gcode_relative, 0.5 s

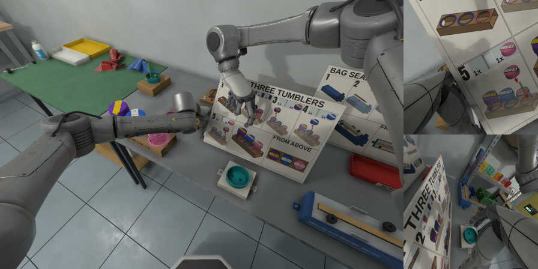R 587 -130 205, -1 0 -100, -86 -50 1, 93, tips 10 -3 134, 26 106 136, 7 106 136, -10 44 71. L 692 -33 16, -8 -14 -99, -87 49 0, 60, tips 10 1 134, 17 -104 135, 6 -47 80, -11 -43 72. Base. Camera 136 0 606, 66 0 -75, 0 -100 0

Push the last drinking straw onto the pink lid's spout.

T1 G91 G1 X0.0 Y0.0 Z0.0 A0.0 B0.0 C0.0 S92.7
T2 G91 G1 X0.0 Y0.0 Z0.0 A0.0 B0.0 C0.0 S46.0
T2 M100 (thumb) -0.8 -3.1 0.7
T2 M100 (index) 0.1 4.1 0.6
T2 M100 (middle) 0.0 0.0 -5.7
T2 M100 (ring) 0.0 -0.3 -5.4
